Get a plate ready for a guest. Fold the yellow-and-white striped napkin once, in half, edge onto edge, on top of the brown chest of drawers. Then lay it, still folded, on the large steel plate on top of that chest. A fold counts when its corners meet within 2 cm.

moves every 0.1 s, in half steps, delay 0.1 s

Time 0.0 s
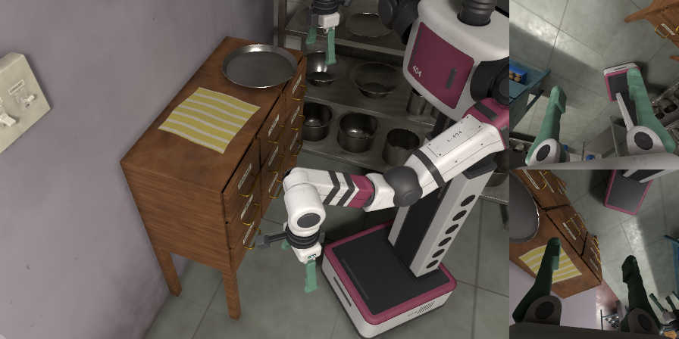C548 R543670509500600500540500408100e566590559 L522717367500600500461500592100e576677393

hold
R500506500 L500506500
R500520500e500518500 L500520500e500518500
R500534500e501536501 L500534500e500536500
R500542500e501544501 L500542500e500544500
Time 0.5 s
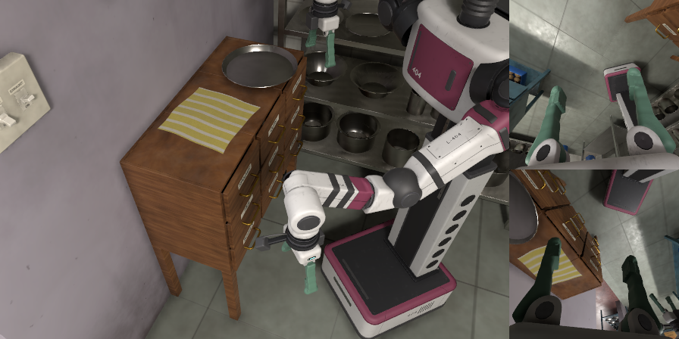C548 R543675509500600500540500408100e565594558 L522722368500600500461500592100e576681393

R500540500e501542501 L500540500e500540500
R500530500e501536501 L500530500e499534499
L500512500
hold
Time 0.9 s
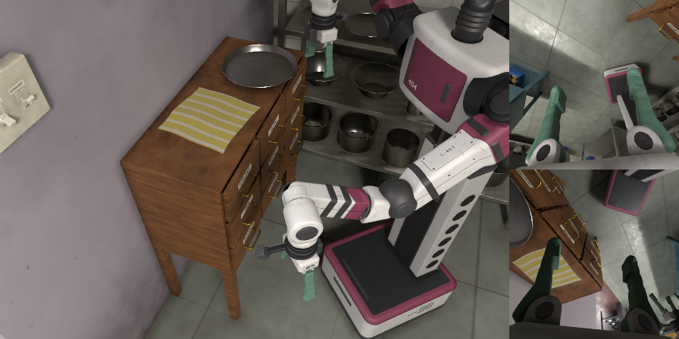C548 R543681509500600500540500408100e566601559 L522728368500600500461500592100e576688393

hold
hold
hold
hold
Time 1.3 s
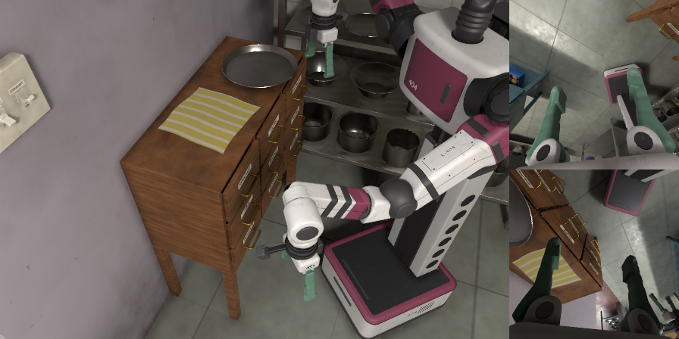C548 R543681509500600500540500408100e566601559 L522728367500600500461500592100e576688393

R497500500499502501500
R487498501499508504500
R475494503496514507500
R462492507493522510500
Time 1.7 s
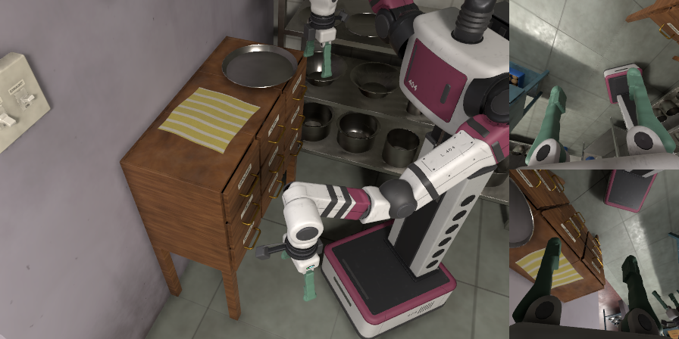C548 R540680509497600498534499406100e565602560 L522728367500600500461500592100e576688393

R449490508490530513500
R438490511487538515500
R428488515484546518500
R421488516481554515500
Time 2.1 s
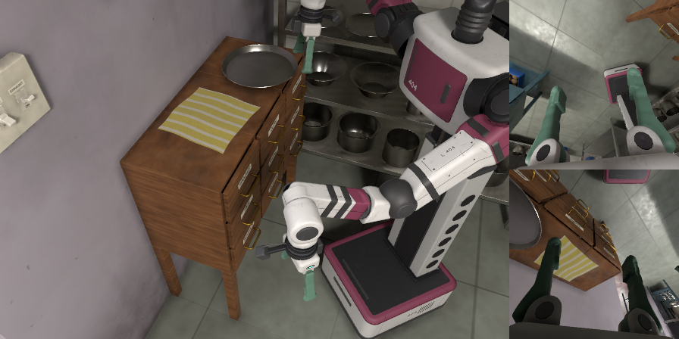C548 R529678511487599491512493401100e564610566 L522728368500600500461500592100e576688393

R415492519477562514500
R412496522474568511500e471594528
R412502522472574508500e466598517
R414512520469578503500
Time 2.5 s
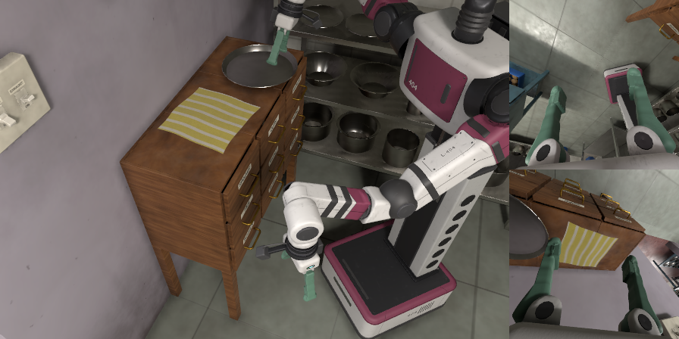C548 R508677516471594483459471413100e558633574 L522728368500600500461500592100e576688393

R416522515468580495500
R425532506468580490500
R434540495468580484500
R442548484471576478500
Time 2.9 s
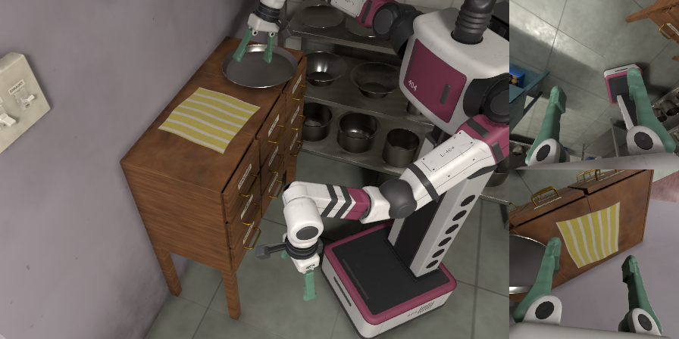C548 R491684518467592478416461462100e548655570 L522728368500600500461500592100e576688393

R454552473475572474500
R465554464478566471500
R475552457480558472500
R484548452486552472500
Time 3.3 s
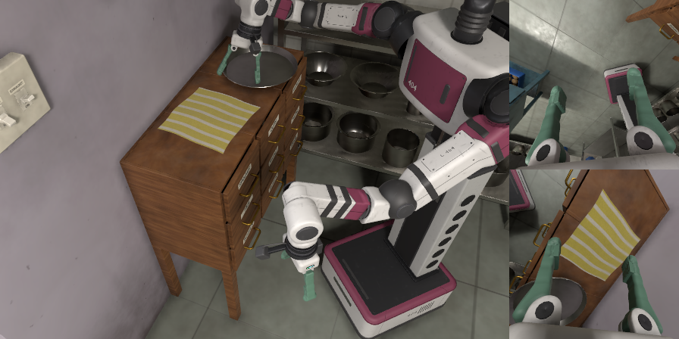C548 R483695510477594475403480514100e538670556 L522728367500600500461500592100e576688393

R493542450490544473500
R499534453493536476500
R502526462496528482500
R503520469497520486500
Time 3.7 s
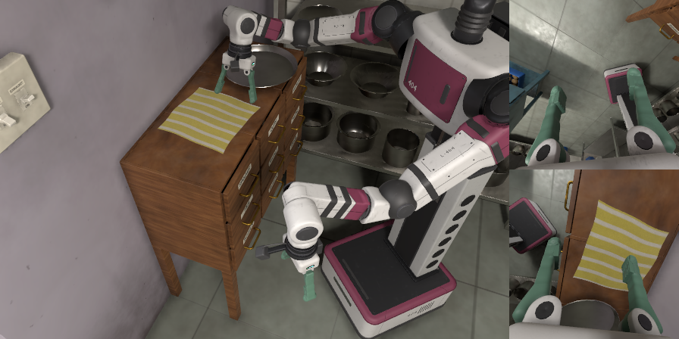C548 R482704500488596475409499542100e532677544 L522728367500600500461500592100e576688393

R503512480499512490500
R503506492
hold
hold
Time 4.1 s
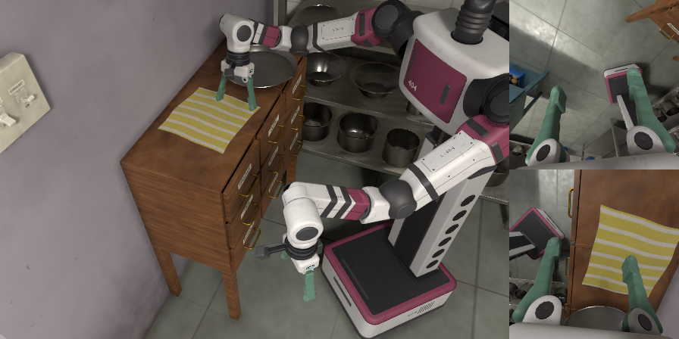C548 R482705497491597475412504547100e532678541 L522728368500600500461500592100e576688393

R500498500
hold
R501506501503500500500
R503518503506500500500
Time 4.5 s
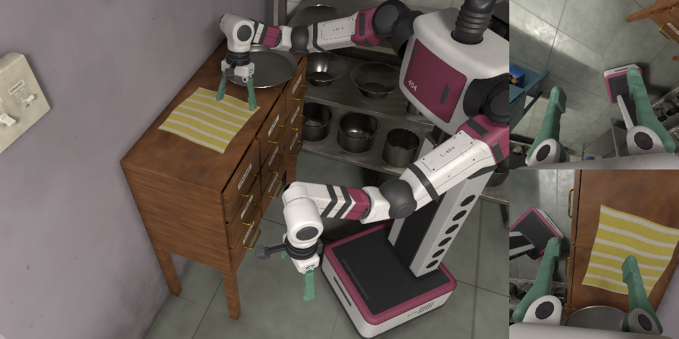C548 R482706498491597476412503547100e532679541 L522728368500600500461500592100e576688393

R507540504508500500500
R511566509514500500500
R514578509518500502500
R513576507517500503500
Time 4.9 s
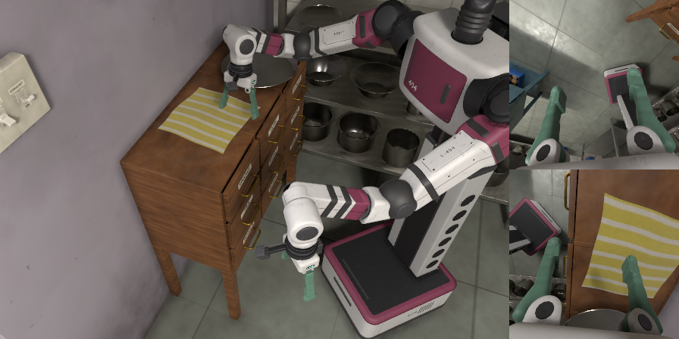C548 R484719499490599486412498547100e535686539 L522728368500600500461500592100e576688393

R508562506513500502500
R506546506
R503534503
R501528501
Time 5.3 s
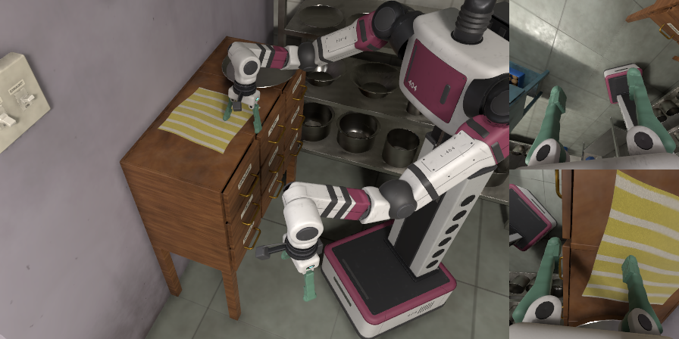C548 R486730500490599492412495547100e538692538 L522728367500600500461500592100e576688393

R500518500
hold
hold
R501500499
